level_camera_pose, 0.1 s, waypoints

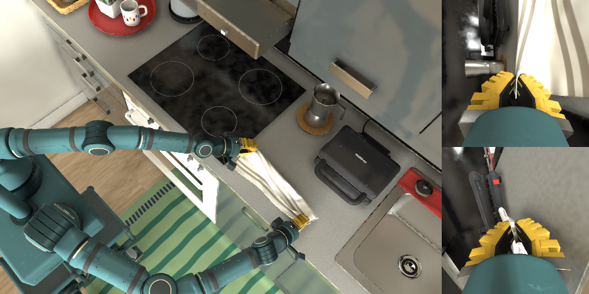R 319 1287 368, 73 36 58, -23 93 -28, 1. L 156 1271 635, 92 36 14, -35 93 -6, 0. Camera 2226, 3 89 45, 100 -3 0
R580822342573536558477593472001 L539818409592536514465593494000

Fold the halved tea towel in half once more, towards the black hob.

R580822342573536558477593471002 L537818407592536515464593494000
